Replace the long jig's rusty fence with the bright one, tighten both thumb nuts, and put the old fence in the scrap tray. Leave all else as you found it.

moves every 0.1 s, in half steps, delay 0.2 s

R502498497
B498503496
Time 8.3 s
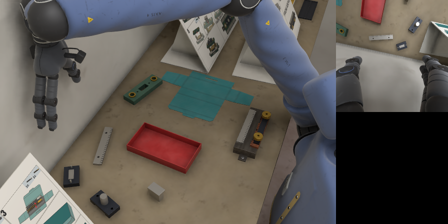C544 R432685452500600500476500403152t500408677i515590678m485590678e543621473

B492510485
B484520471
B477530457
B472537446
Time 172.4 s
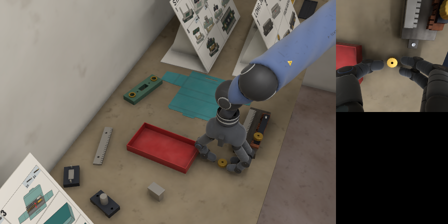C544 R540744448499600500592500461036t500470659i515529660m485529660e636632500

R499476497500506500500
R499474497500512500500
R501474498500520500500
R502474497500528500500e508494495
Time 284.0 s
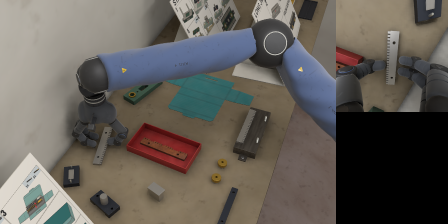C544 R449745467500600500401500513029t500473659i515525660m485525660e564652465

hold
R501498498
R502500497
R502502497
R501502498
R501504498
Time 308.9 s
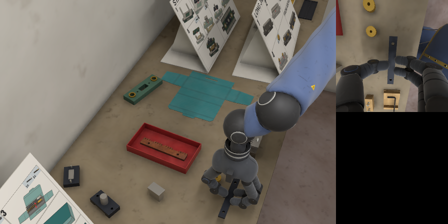C544 R541735412500600499592500460010t500482659i515515660m485515660e628621482

R523488553
R524494556
R527498558e549506524
R528500560e553506522
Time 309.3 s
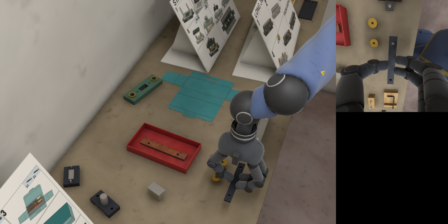C544 R546729421499600499592500460010t500482659i515515660m485515660e638621486

R531498560
R530498562
R528496563
R527496565503498499500e550510518
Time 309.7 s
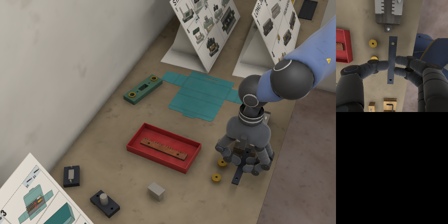C544 R552729435500600499592500460010t500482659i515515660m485515660e650623492

R528498563e549508512
R529498559e547512516
R530496557e547514516
R530496557e545514515
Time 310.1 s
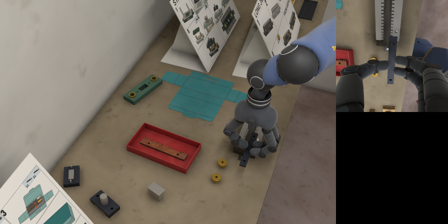C544 R559729450499600499592500461010t500482659i515515660m485515660e661626497

R528496556e542512512
R526496552e538512510
R524496548e534512510
R521498545e530512509
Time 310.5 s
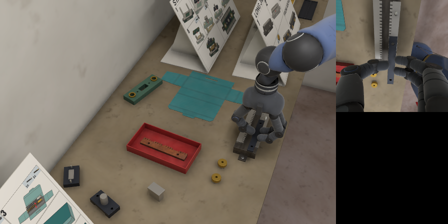C544 R565729463499600499592500461010t500482659i515515660m485515660e672630501

R519504538
R517510530
R512518522
R507520512
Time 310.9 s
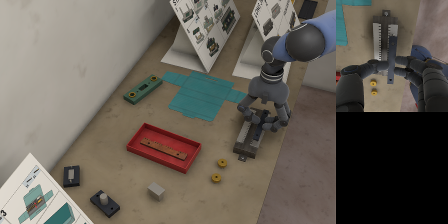C544 R570730474499600499592500461010t500482659i515515660m485515660e679633503

R503512502
hold
hold
hold
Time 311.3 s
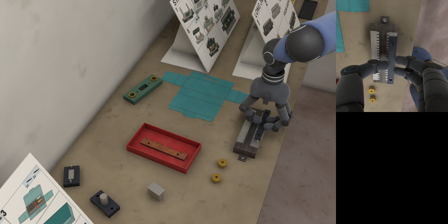C544 R572734477500600500592500461010t500482659i515515660m485515660e680635506

hold
R498498499
R499500497
hold
R499500497
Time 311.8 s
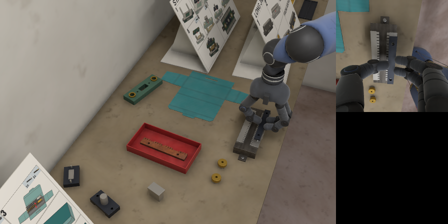C544 R572734477500600500592500461010t500482659i515515660m485515660e680635506

R499500497
R499502497
R499502497
R499502497
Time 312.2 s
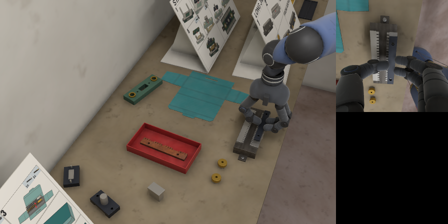C544 R572735477500600500592500461010t500482659i515515660m485515660e679635506

R499502497
hold
R499502497
R499502497
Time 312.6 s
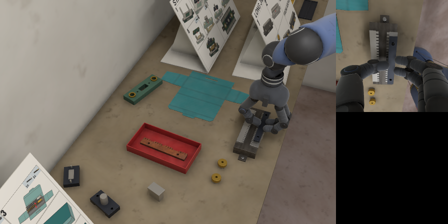C544 R572736477500600500592500461010t500482659i515515660m485515661e679636507

R499502497
R499502497
R499504497e502500501
hold
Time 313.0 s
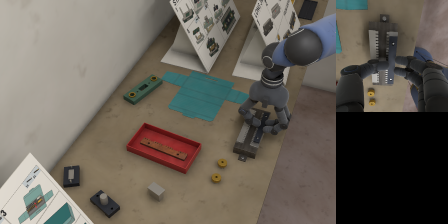C544 R572737477500600500592500461010t500482659i515515660m485515661e679636507

R499500497
R501502498
R501502498
R499500497
